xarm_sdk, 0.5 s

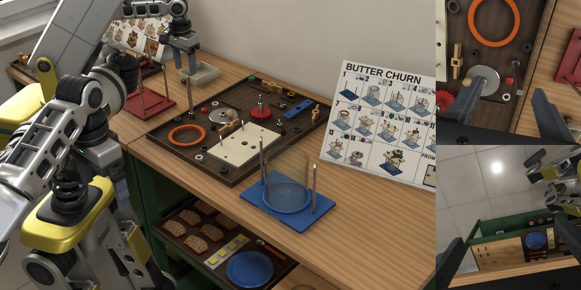R 250 -198 350, 0 0 -100, -91 41 0, 110. L 82 533 220, 0 0 -100, -90 43 0, 60. Base. Camera 756 -806 970, -33 75 -58, 93 35 -7
right.set_servo_cartesian([249.7, -198.3, 349.6, 180.0, -0.2, -114.1])
right.set_gripper_position(850)
left.set_servo_cartesian([82.2, 533.0, 220.0, -179.8, 0.2, -115.6])
left.set_gripper_position(461)
base.move(0.0, 0.0, 0.0)

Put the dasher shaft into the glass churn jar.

right.set_servo_cartesian([249.6, -198.3, 349.5, 180.0, -0.2, -114.1])
left.set_servo_cartesian([70.3, 553.6, 183.7, -179.9, 0.3, -113.4])
left.set_gripper_position(270)
